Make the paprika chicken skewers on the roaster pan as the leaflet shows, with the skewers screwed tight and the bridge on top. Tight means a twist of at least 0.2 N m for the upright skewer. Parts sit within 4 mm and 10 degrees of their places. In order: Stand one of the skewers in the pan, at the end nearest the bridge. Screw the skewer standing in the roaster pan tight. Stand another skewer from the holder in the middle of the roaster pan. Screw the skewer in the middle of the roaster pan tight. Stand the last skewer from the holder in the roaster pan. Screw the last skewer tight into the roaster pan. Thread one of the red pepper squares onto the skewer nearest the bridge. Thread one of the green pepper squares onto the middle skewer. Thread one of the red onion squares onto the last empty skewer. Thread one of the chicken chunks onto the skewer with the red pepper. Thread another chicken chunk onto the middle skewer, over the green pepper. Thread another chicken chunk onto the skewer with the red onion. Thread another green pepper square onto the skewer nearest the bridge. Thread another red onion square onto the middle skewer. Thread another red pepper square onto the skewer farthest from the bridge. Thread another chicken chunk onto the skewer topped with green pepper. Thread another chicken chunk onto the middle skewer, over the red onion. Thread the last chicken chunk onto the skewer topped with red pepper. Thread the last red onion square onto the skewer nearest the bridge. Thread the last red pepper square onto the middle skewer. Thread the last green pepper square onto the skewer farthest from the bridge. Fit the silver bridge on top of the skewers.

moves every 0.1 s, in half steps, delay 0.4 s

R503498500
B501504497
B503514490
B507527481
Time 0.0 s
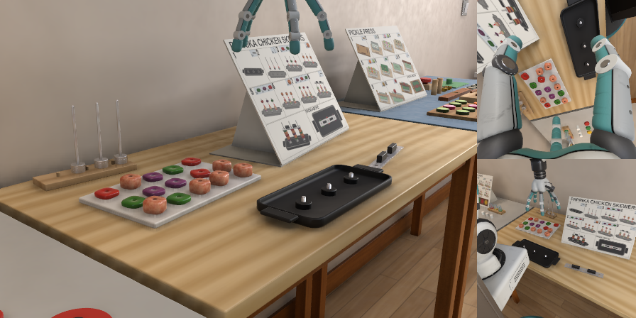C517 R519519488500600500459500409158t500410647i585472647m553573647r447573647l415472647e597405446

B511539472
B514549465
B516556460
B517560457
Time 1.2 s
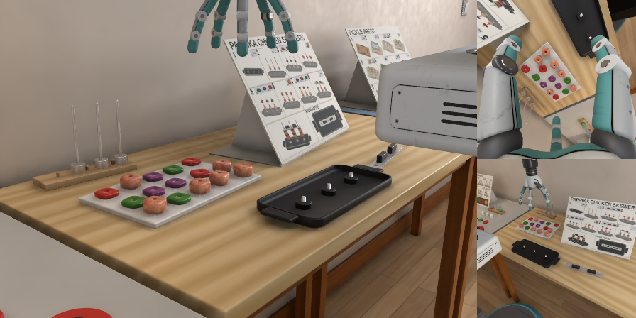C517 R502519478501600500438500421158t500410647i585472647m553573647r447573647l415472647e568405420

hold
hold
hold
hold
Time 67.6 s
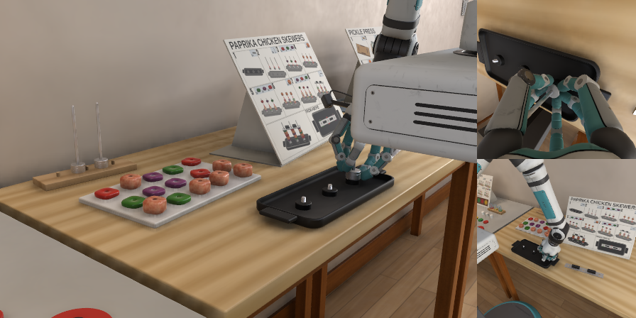C517 R557579484467589470593536506028t500477645i515499642m504516643r485520647l485481643e579429462

Rt500499500i499501501m514510504l497504501
Rm515510504
Rm515510504
Ri499500500m516510505
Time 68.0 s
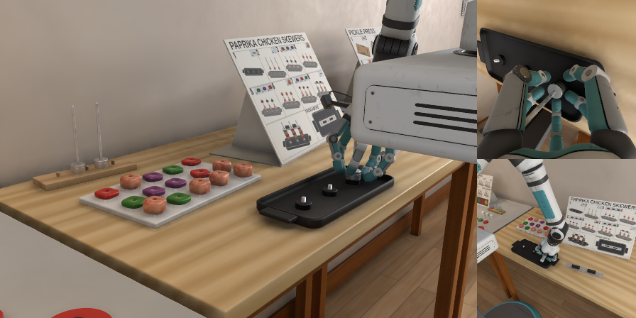C517 R556578483467589469593536505042t500470646i531490646m512523643r482525647l473487646e579429462

Rm516511505
Rm516511505
Rm516511504
hold
Rm516510503
R503500510502488501500
R504492508501460503500m516510503
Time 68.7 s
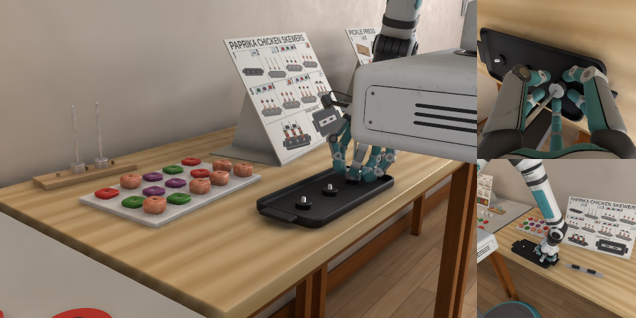C517 R556578482467590470593536505044t500470646i529491647m516524647r482525647l472490647e579429461

R501486509501436503500
R499492508500424500500m514509502
R496498505500422500500m510507501
R495502502500422500500m506505500
R495502502500422500500m504502500
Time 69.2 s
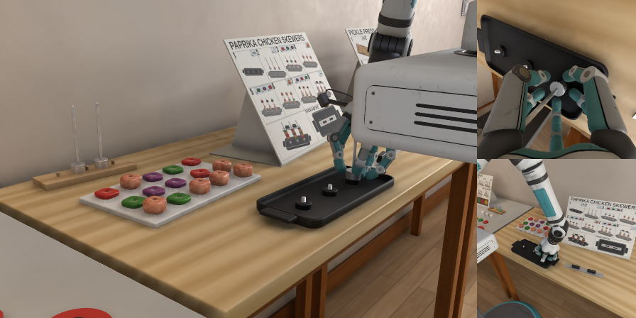C517 R557577482473589465591536521047t500470646i529491646m521526648r482525647l471490647e578429461

R496500501498424499500m500499500
R494502498498434499500t500501500i499500500m495499499r501499500l501501500
R497510497500460500500m492495498
R501514498t500503501i497501500m492495499r502497500l503501500
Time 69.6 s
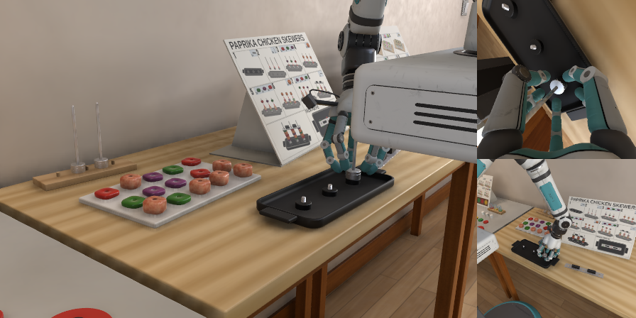C517 R557577483496590456565536567053t500470646i529491646m528531648r482525647l471490647e570431462

R503510497t500504501i496502500r503496500l505502500
Rt500504500i496502500m497497500r503496500l505502500
Rt500506500i495502500m497498501r503496500l505502500
Rt500506500i495501500m497497501r503496500l505502500
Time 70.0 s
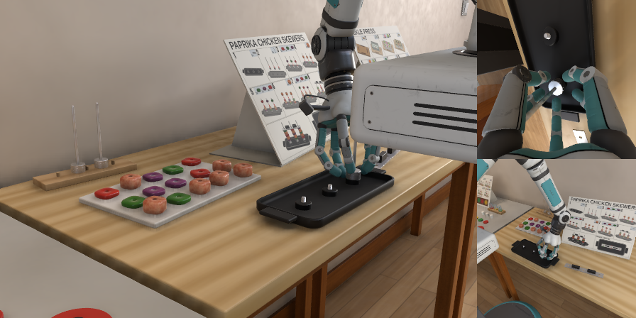C517 R556578483513590458535536587045t500471646i528491646m521526646r483524647l472491647e562433462

Rt500505500i495501500r503496500l505502500
Rt500500499i495501500m497496500r503496500l506502500
Ri495502500m496496500r503495500l501500499
Ri499500500m496496500r503495500
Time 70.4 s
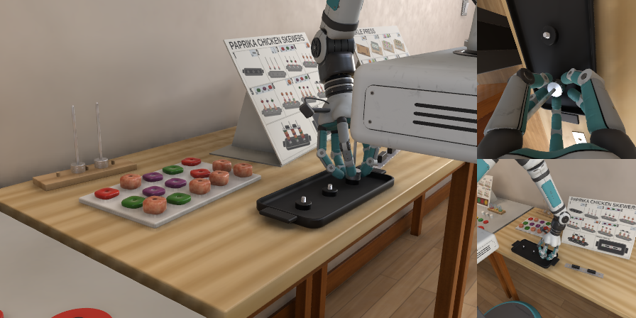C517 R556579483513590458535536586035t500476647i524493647m517522646r486520647l477493647e562433462

Rm497496500r503495500
Ri500500499r501500499
Rt500507497i488505494m494492495r507491494l512504495
R501500498t500516492i476509486m487482487r514482485l523508487
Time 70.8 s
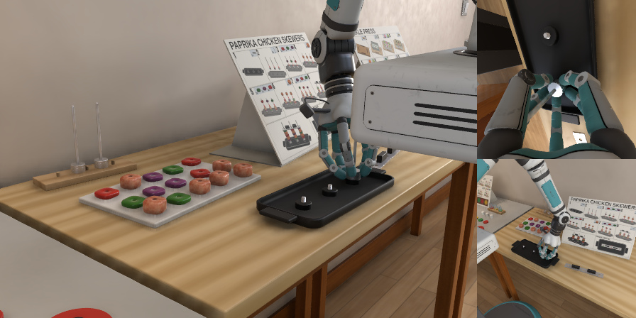C517 R556579483513590457536536586028t500476647i520493648m513519647r489516647l479494648e562433463

Rt500524486i466512476m481474477r520473476l533511477
hold
Ri468510477l532509477
hold
R503498499498504499500l532508477
R503498499498518499500i469509478
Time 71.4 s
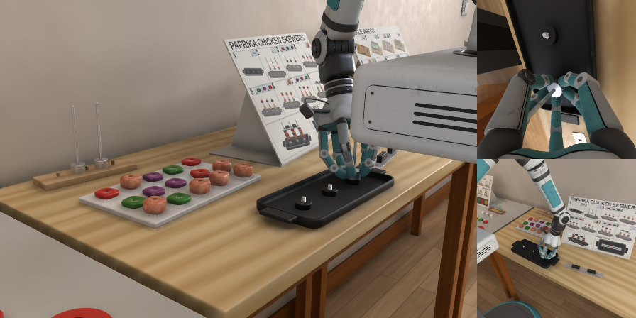C517 R556579483513590458536536586023t500478646i518494646m511516646r490513646l481495646e562433463

R504498499498532499500
R504498499498536499500
R503498499498538499500i469512477m479477478l532505477
R503498499500538500500i468514476m477478478r515475478l532503478
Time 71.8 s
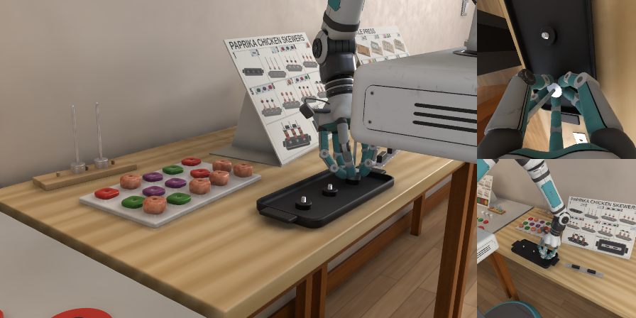C517 R556579483511590457538536585022t500478646i518494646m512515646r490513646l481495646e563433463

R503498499500538500500i469515476m476479478r514474479l532501479
R500498500498538499500i469517475m474480478r512474480l531499480
R500498500498536499500t500524485i469518475m473481478r510473480l531496480
R500498500497522501500i470520475m473482478l532493480
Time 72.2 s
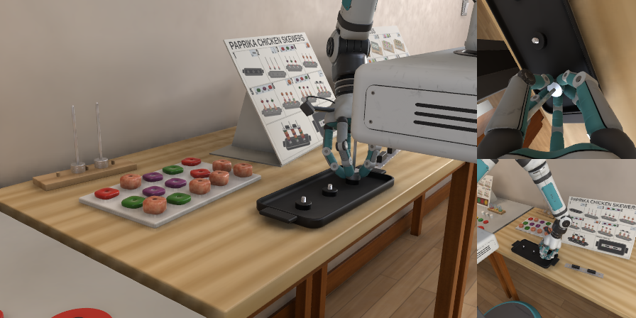C517 R557579483500590456559536572022t500477646i518490647m515513646r494513645l482498645e567433464

Ri471521475m471483479r508472481l532491480
Ri471523474m470484478r507472481l532490480
Rm470485478r506471481l533488480
Rt500516491i478515484m479488487r507481488l524493488
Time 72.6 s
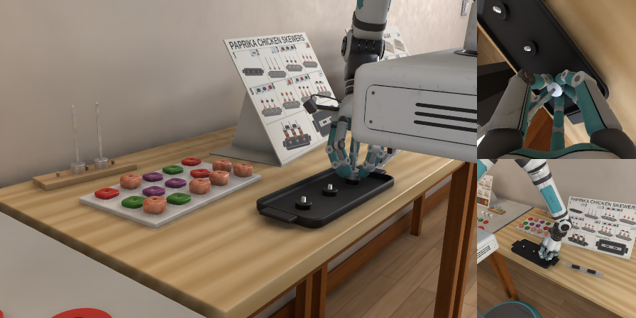C517 R557579483490590457575535556022t500477646i516488647m517511645r496514644l482500645e571432464

Rt500504498i495504497m495497498r501495498l506498498
Rt500499500i501500500m501500500r500501500l500501500
Rm501501500l499500500
Rr499501500l500499500
R498500499500502500500t500499500i501500500m501501500l500498500
Rt500497500i504499500m502503500r497502500l498497500
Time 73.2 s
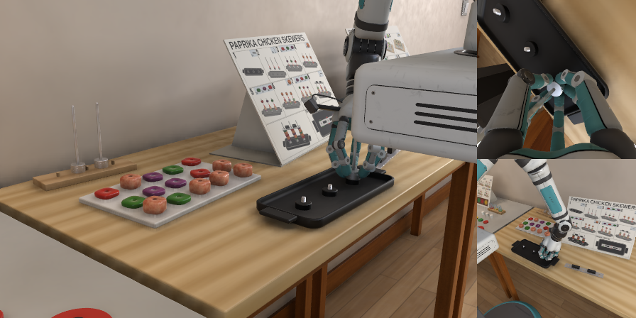C517 R557579483489590457575536555023t500476646i517488647m517511645r496515644l481500645e571432464

Rt500492500i510499500m503509501r490508501l492493500
Ri510501499m502510501r487511501l490492500
Rt500496500i508502499m500509501r489508501l491490500
Rt500501500i504503500m500507501r494503501l497495501
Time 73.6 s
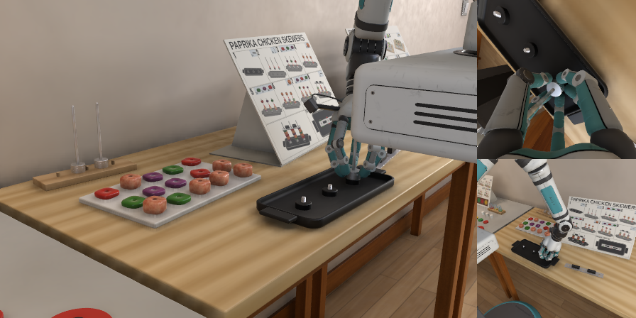C517 R557579483488589457576536554027t500474647i518488647m518512645r495517645l479501646e571432464

Rm500507501
Rm500508502
Ri500501500m500508502
R503494499m500509502l501500500
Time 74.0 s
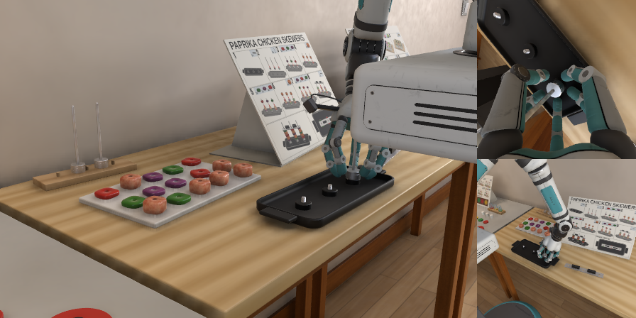C517 R556579483488589457576536554044t500467647i528489647m518519645r483525646l470492646e571432464

R503482499495500502500m500509502
R503466499493500502500
R503446499498500499500m501502500
R501430496510500497500m500497499
R500422494521500495500m500496499
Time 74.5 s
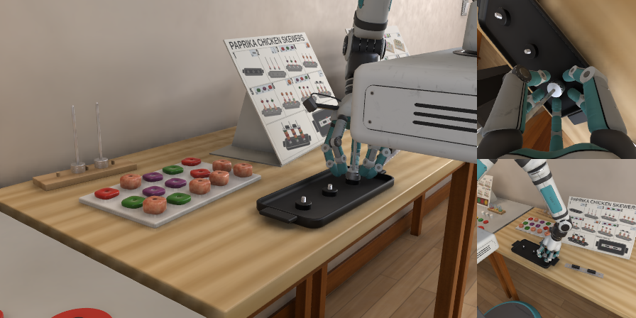C517 R556578483488589456576536554045t500469647i529491647m517525646r482525646l470491647e571432464

R498422493531500492500
R498422493533500491500m500498500
R498422493536500490500
R498424493536500490500
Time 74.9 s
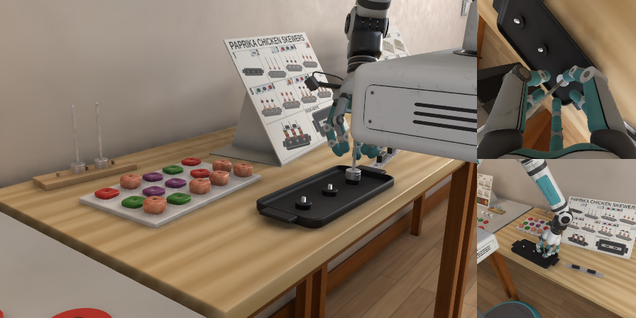C517 R557566483489591459576534555047t500469647i529491647m518528647r482525646l471491646e572425457

R500430494531500492500
R501444496524500494500
R501464496517500495500
R501482498
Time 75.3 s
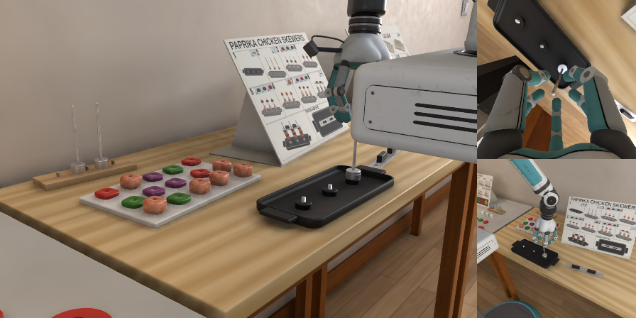C517 R556548482496599487578511562046t500469647i529491647m518525647r482525646l471491646e574407428

hold
hold
hold
hold
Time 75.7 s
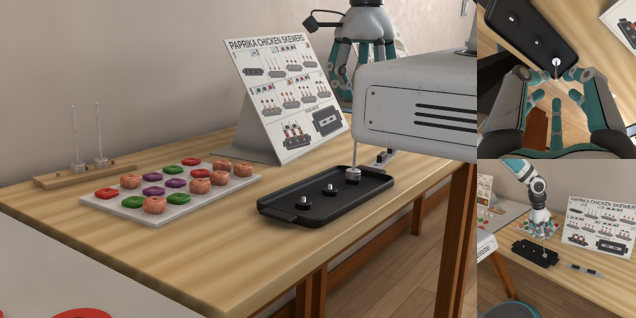C517 R556540482500600500578500562045t500469647i529491647m518525647r482525646l471491646e576403416

R500500500
hold
R501502503
hold
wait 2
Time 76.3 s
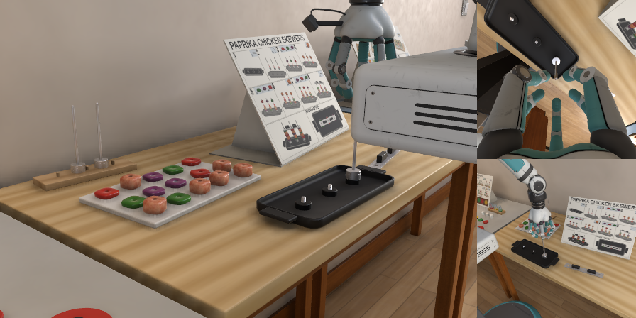C517 R556539482500600500578500562045t500469647i529491647m518525647r482525646l471491646e577403415

R501488498
R501478498
R503476499
R503478499
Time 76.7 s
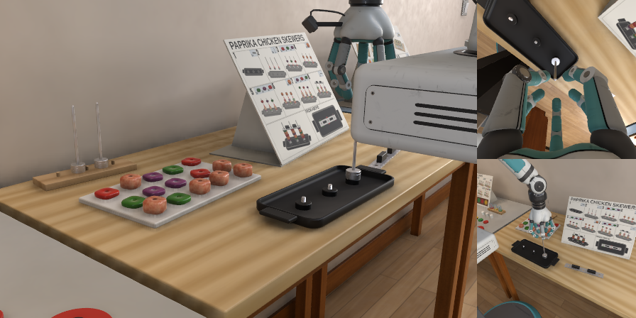C517 R556540483500600500578500562045t500469647i529491647m518525647r482525646l471491646e576403416

R500486500
R500494500
hold
hold
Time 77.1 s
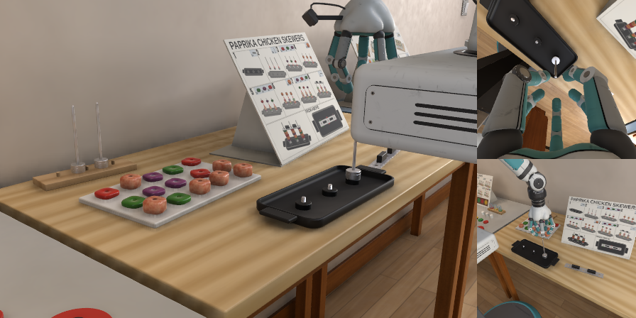C517 R556536482500600500578500562045t500469647i529491647m518525647r482525646l471491646e577402413

B503497500
B510489500
B520477500
B529467501
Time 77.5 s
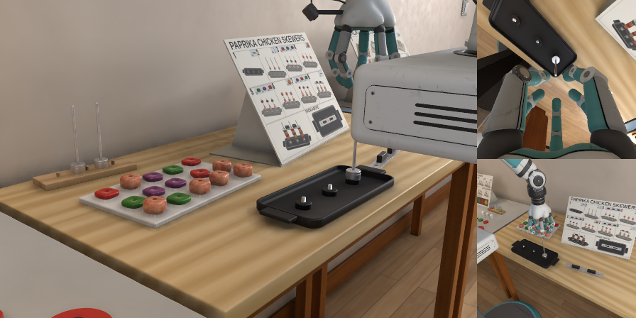C517 R556535482500600500578500562045t500469647i529491647m518525647r482525646l471491646e578402411

B535460501
B537458501
B535460501
B530466500
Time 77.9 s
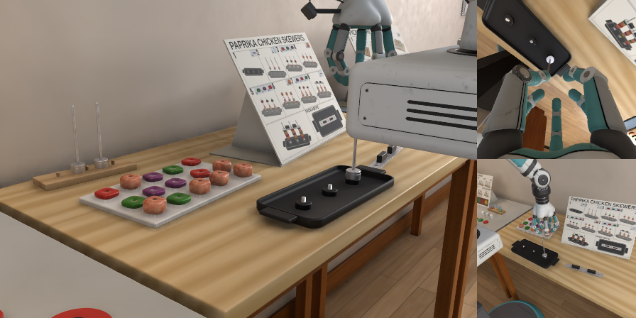C517 R556534490500600500578500562045t500469647i529491647m518525647r482525646l471491646e577402418

B522476500
B511487500
hold
hold
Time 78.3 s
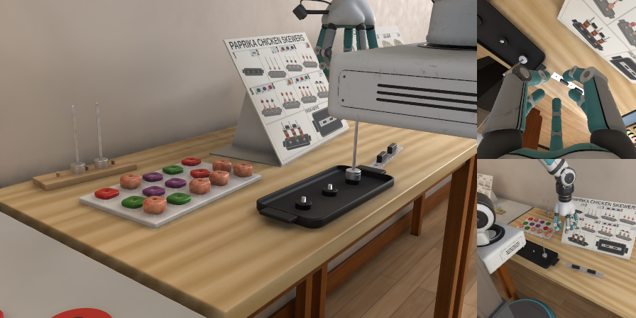C517 R555535515500600500578500563045t500469647i529491647m518525647r482525646l471491646e577402441

hold
hold
hold
hold
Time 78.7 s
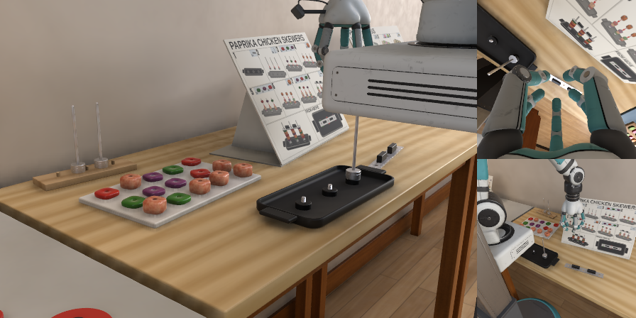C517 R555535520500600500578500563045t500469647i529491647m518525647r482525646l471491646e577402449

hold
R499498497i499500499
R487498495t500504500i495501499m498497500r502497500l503501500
R469500491t500505500m497496500l505501500
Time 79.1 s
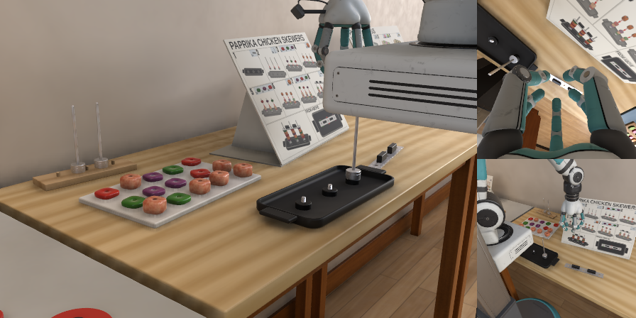C517 R555535520500600500578500563045t500469647i529491647m518525647r482525646l471491646e577402450

R440500482t500505500i496501500m497496500r502496500
R415500475t500505500i496501500m497496500r502496500l505501500
R402500472m498497500r502496500l504501500
R400500472t500504499i495502498m497495498r503496498l506502498
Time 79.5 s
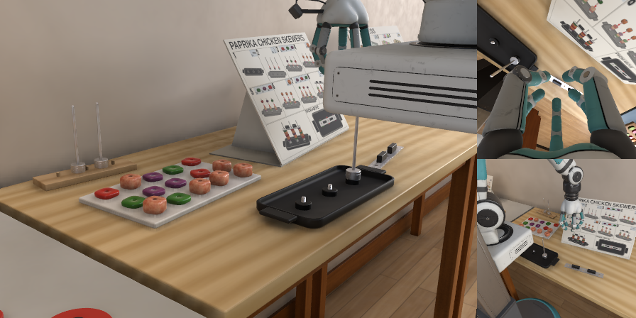C517 R553535520500600500578500562043t500471647i527491646m517524647r483524646l472491647e576402449

R398500471t500501500i500501500m499499500r501500500l501501500
R398500471i500500501m500499500r501500500
R397500473r500500501l499500501
R397502473499498502500
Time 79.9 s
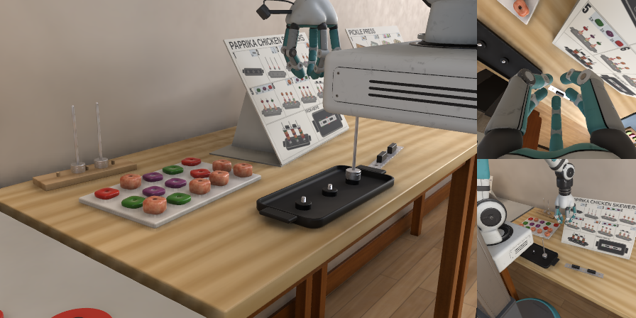C517 R535535515501600500578500563032t500477647i523492646m514520647r485520646l477492647e573403450

R397504473499496502500
R398504475499494502500
R398504477499492502500
R397506479499488502500
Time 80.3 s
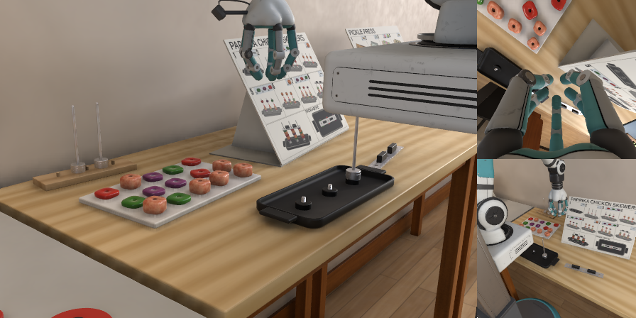C517 R510535508501600500578499563030t500477647i523493647m514518646r486519646l478493647e563405454

R397506483499486502500
R398506488499484502500
R397506490499480502500
R396506492499478504500
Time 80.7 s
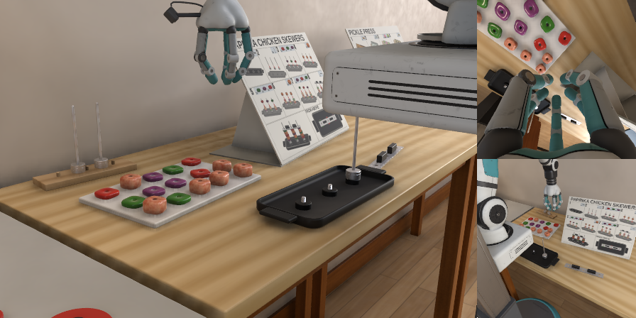C517 R490536503501600500575499567030t500477647i522493647m514518646r486519646l478493647e554408456

R398506494499478502500
R399506497501478503500
R396506498501476503500
R398506499499476502500
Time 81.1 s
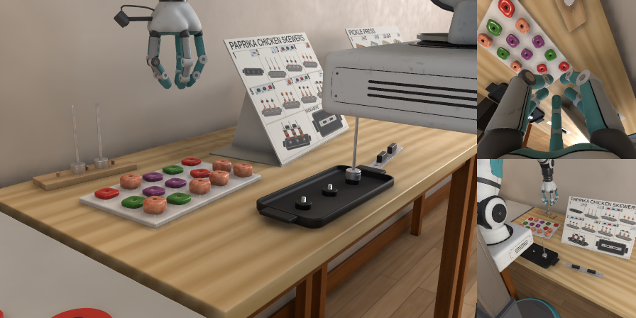C517 R467538501501600500565499576030t500477647i522493647m514518646r486518646l478493647e540415459

R411506499499478502500
R428504499501482503500
R452500502501488503500
R472498500499492502500
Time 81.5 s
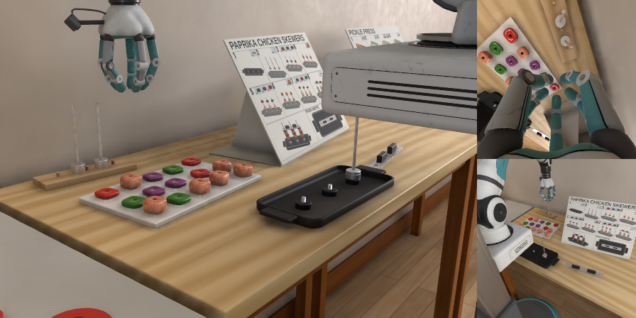C517 R441540500501600500549500587030t500477647i522493647m514518646r486518646l478493647e522429462

R489498500499496502500
hold
hold
R502498501
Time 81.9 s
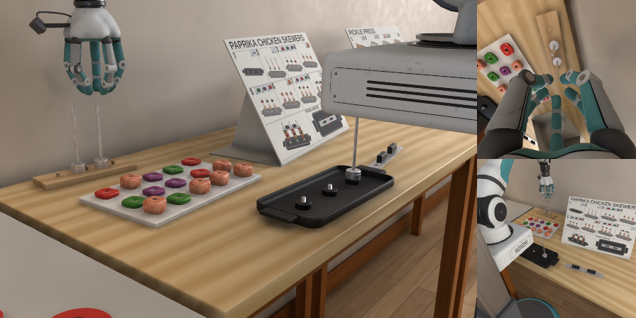C517 R429541500500600500540500591030t500477647i522493647m514518646r486518646l478493647e516436463

hold
hold
hold
hold
